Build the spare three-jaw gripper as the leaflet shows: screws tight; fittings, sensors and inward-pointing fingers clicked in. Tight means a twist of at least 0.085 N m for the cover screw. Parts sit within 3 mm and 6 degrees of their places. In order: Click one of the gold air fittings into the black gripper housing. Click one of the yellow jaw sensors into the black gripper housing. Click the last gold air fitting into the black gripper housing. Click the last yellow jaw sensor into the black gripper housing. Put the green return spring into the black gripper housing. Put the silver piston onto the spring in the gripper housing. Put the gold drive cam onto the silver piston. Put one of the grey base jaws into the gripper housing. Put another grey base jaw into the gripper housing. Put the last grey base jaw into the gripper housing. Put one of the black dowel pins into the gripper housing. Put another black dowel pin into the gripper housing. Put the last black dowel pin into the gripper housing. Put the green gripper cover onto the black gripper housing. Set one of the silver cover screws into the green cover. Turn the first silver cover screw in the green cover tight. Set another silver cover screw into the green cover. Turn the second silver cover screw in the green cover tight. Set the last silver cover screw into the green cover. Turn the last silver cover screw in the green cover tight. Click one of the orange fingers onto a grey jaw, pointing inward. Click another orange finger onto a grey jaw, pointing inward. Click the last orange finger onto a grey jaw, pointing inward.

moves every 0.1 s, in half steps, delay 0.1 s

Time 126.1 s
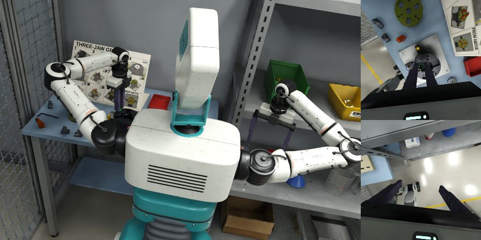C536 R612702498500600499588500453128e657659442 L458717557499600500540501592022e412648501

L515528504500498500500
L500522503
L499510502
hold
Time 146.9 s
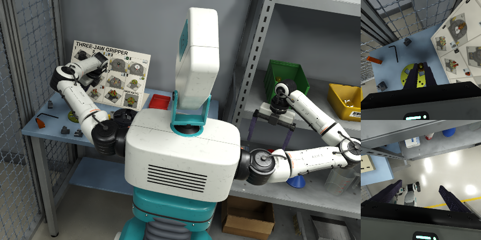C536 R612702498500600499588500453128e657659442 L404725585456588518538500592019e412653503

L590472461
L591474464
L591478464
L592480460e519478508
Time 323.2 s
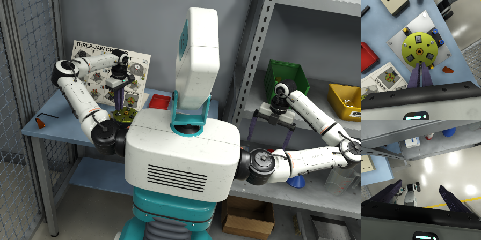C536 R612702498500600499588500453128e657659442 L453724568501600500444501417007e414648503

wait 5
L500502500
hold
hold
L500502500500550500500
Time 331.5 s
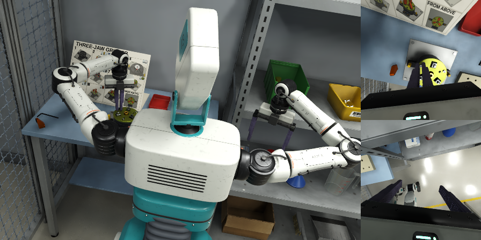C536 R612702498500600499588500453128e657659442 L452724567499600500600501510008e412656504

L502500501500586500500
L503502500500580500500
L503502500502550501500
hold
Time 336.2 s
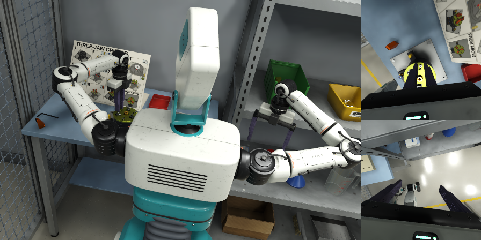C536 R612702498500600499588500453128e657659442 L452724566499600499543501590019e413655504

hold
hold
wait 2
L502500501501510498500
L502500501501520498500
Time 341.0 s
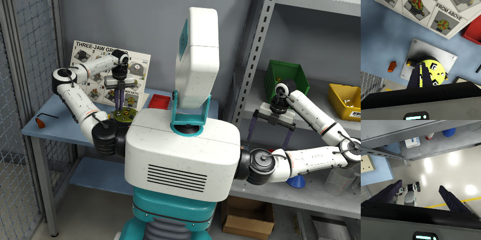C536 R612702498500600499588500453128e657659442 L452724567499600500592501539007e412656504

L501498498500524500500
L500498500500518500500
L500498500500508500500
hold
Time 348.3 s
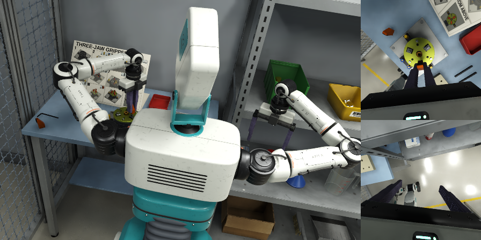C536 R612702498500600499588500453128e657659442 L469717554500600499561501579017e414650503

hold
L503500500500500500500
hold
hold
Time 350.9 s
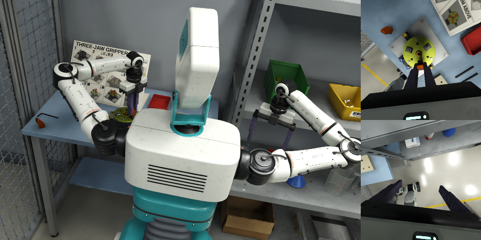C536 R612702498500600499588500453128e657659442 L469719553499600500561500579017e414651504

L501508498
L501510498
hold
L501508498
hold
L500508497
L500508500
hold
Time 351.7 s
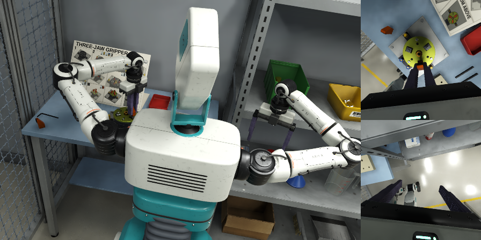C536 R612702498500600499588500453128e657659442 L469719553499600501561500579017e414651504

L502508501
L504508501
L506508500
L504508498
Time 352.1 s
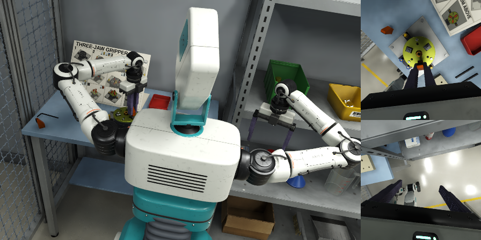C536 R612702497500600499588500453128e657659442 L469719553499600500561501579017e414651504

L503508497
L504508495
hold
L502506494
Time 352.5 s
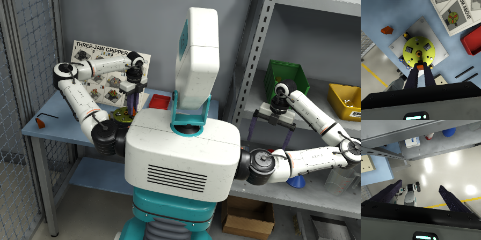C536 R612702498500600499588500453128e657659442 L469719553499600501561500579017e414651504

L501508493
L501508496
L500508494
L498508496
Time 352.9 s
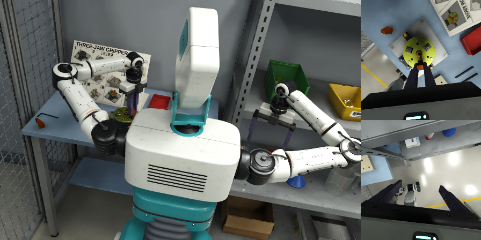C536 R612702498500600499588500453128e657659442 L469719553499600501561500579017e413651503

L498508499
L503504497
L503502497
L501506498
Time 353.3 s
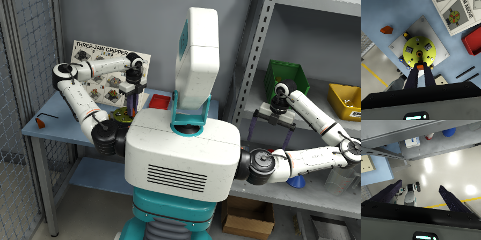C536 R612702498500600499588500453128e657659442 L469720553499600500561500579017e413651503

L501508498
L500510500
L500510500500502500500
L501512498
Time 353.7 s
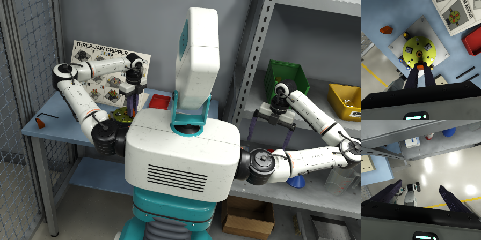C536 R612702498500600499588500453128e657659442 L469720553500600500561500579017e413652504

L498512499
L498514499499500502500
hold
hold
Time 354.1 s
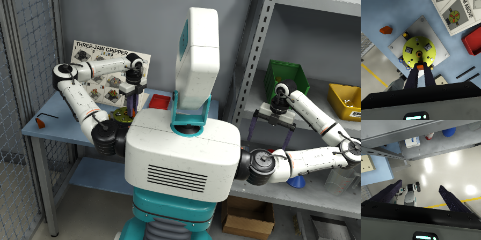C536 R612702497500600499588500453128e657659442 L469720553499600500561500579017e413652504

L498514499499500502500
L499500502500500500500
hold
hold
hold
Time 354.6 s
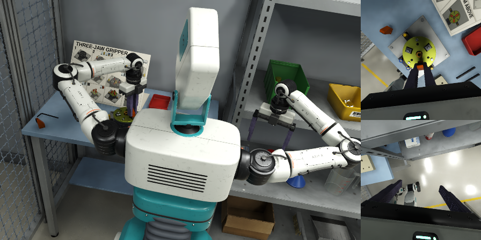C536 R612702498500600499588500453128e657659442 L469720553499600500561500579017e413652504

hold
hold
L500498500
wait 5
L500498500500500500514
L500498500500500500510
hold
hold
hold
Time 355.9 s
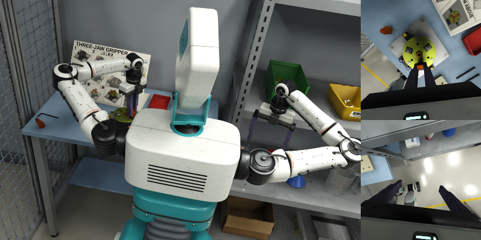C536 R612702498500600499588500453128e657659442 L469720553499600500561500579029e413652504

hold
L500490500
L500472500
L501452498
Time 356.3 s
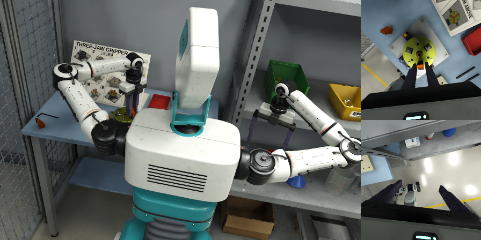C536 R612702498500600499588500453128e657659442 L469718553499600500561500579027e413651503

L500438497
L486438498499508502511
L460452498499520502500
L433478499498528499500
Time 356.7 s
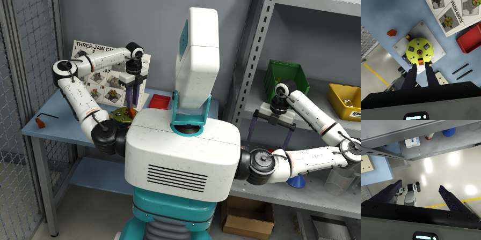C536 R612702498500600499588500453128e657659442 L467706553499600500565501576027e412647501

L412504499498532499500
L402530501500532500500e452520457
L405548504502532501500e457524458
L410556505500532500500
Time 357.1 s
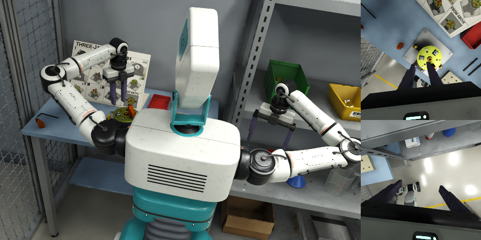C536 R612702498500600499588500453128e657659442 L448708553500600500581500559038e402652493

L411560503499530502500
L415562501499530502500
L422562499502530501500
L440556499502526501500
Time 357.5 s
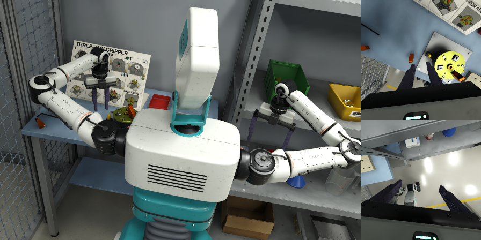C536 R612702498500600499588500453128e657659442 L429721554500600499592500539038e396659486

L467546499502518501500
L488532498499510502500
L497514497499504502500
hold
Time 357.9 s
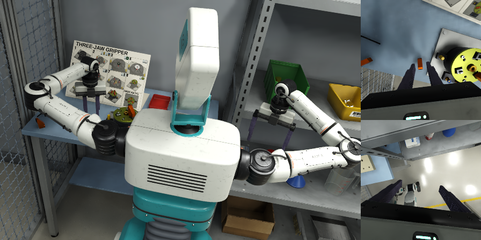C536 R612702498500600499588500453128e657659442 L422730554499600499596501527038e395662484

hold
L499500502
hold
hold
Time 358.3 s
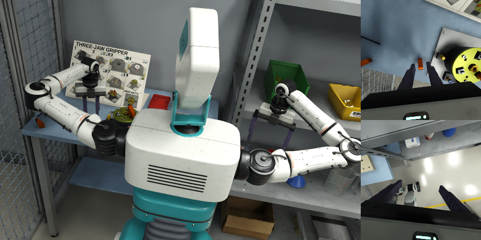C536 R612702498500600499588500453128e657659442 L422730554499600500596501527038e395662484

hold
L497514500501502498500
L494530500501504498500
L496542499
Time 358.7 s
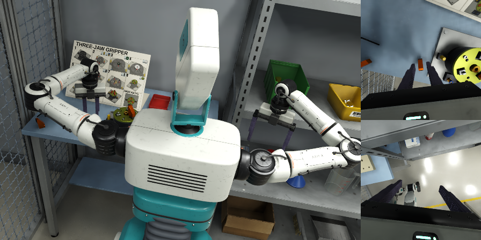C536 R612702498500600499588500453128e657659442 L421733554500600500597500526038e395663484

L500546500
L502540501
L502530501
L502518501
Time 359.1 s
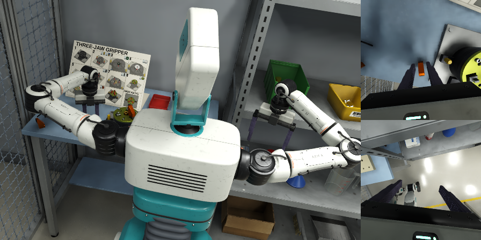C536 R612702498500600499588500453128e657659442 L421742554500600500597500526038e395665484

L500510500
hold
hold
L500500500500500500462
hold
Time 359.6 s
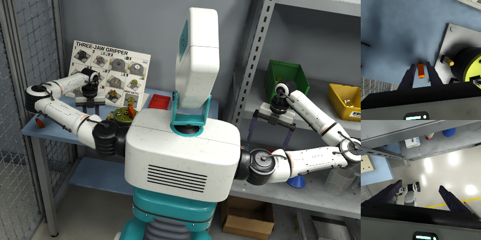C536 R612702498500600499588500453128e657659442 L421743554500600500597500526038e395665484

hold
hold
hold
hold
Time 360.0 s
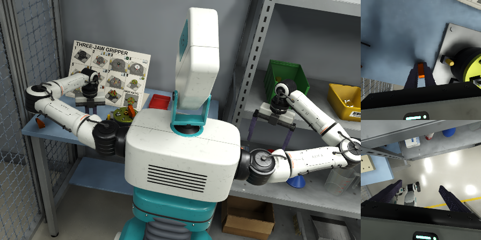C536 R612702498500600499588500453128e657659442 L421743554500600500597500526017e395665484

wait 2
L500482500500494500500
L502462501500482500500
L513446500500458500500e503480503
L528438500500434500500
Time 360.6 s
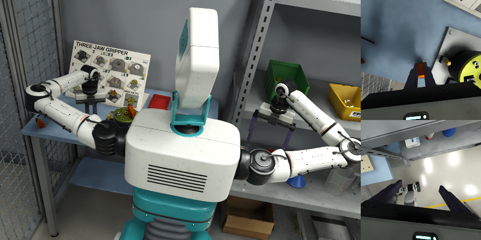C536 R612702498500600499588500453128e657659442 L422736554500600500591500541017e395663484

L547434500499420502500
L561436502498416499500
L567436504498414499500
L566436506500414500500
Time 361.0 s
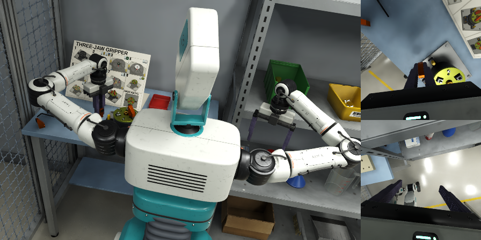C536 R612702498500600499588500453128e657659442 L435722554500600500550501586017e399658489

L571444505500414500500e530464530
L576458504500414500500
L567478504500418500500
L550498506501426498500
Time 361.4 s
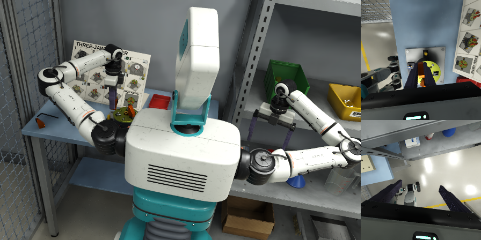C536 R612702498500600499588500453128e657659442 L451713555499600499489501599017e406652496

L526516503500446497500
L507524501500468497500
L498518499501484498500
hold
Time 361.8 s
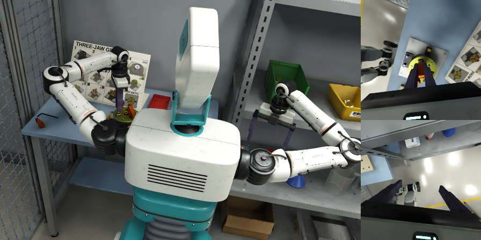C536 R612702498500600499588500453128e657659442 L454717555500600499462501592017e407653497

L498500499
hold
L497500500
hold
hold
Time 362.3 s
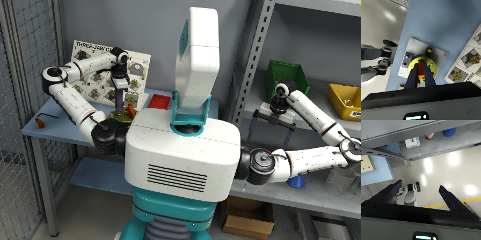C536 R612702498500600499588500453128e657659442 L454717555500600500462500592017e406653497

hold
L500502500
L499504502
L497504500
L497504500500502500500
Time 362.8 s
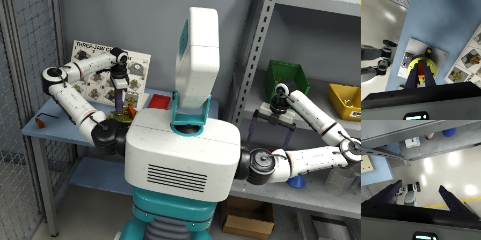C536 R612702498500600499588500453128e657659442 L453717555500600500462500592017e406653497

L497504500
L499504502
L500506500
L500508500
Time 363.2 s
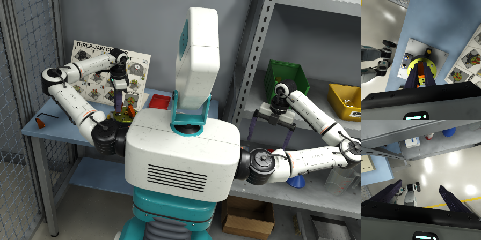C536 R612702498500600499588500453128e657659442 L453718555500600500462501593017e406653497

L498510499
L500510500
L500508500
L500508500
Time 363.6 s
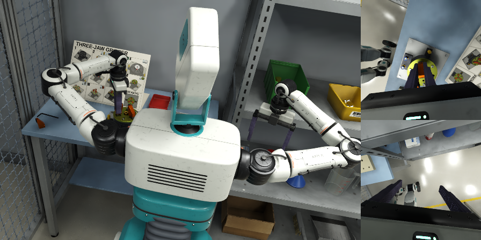C536 R612702498500600499588500453128e657659442 L453720555500600500462500593017e406654497

hold
L498506499
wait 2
L500502500
L500498500
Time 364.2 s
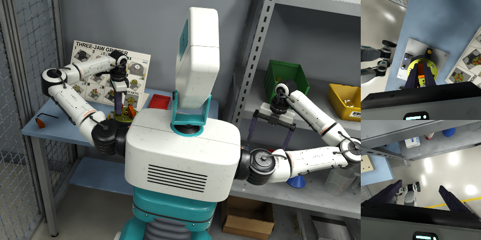C536 R612702498500600499588500453128e657659442 L453720555500600500462500593017e406654497

L500496500
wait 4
L500498500500500500514
L500498500500500500510
hold
hold
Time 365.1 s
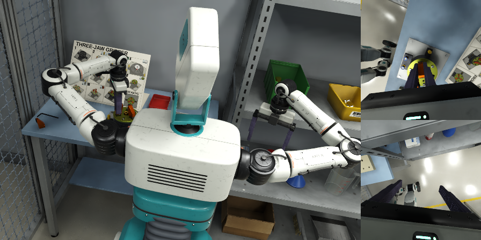C536 R612702498500600499588500453128e657659442 L453720555500600499462501593018e406654497

L500498500
hold
L500490500
L500472500
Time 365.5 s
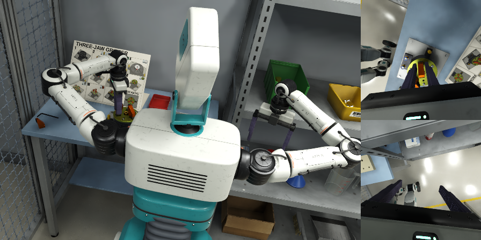C536 R612702498500600499588500453128e657659442 L453720555500600499462501593027e406654497

L500452500
L501440498e508470499
L487442497499498502511e502476494
L461454496500494500500e487488481
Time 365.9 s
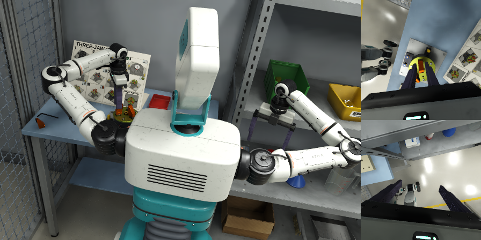C536 R612702498500600499588500453128e657659442 L453709555500600500462500593027e407649496

L433480493500492500500e474506472
L408508491500492500500e463518461
L398526490500492500500
L395530488499492502500
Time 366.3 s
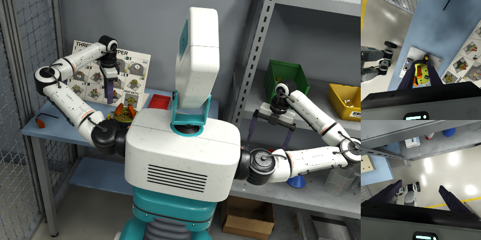C536 R612702498500600499588500453128e657659442 L437706553501600500457500590038e399652488

L395530488499492502500
L394528489500492500500
L394526489500492500500
L396526490499492502500
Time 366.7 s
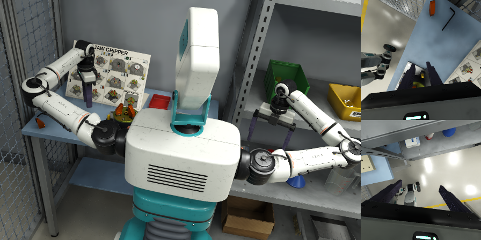C536 R612702498500600499588500453128e657659442 L414713551501600500452501588038e393658479

L396526490500492503500
L394526489500492503500
L394526486502492501500
L397526486502492501500
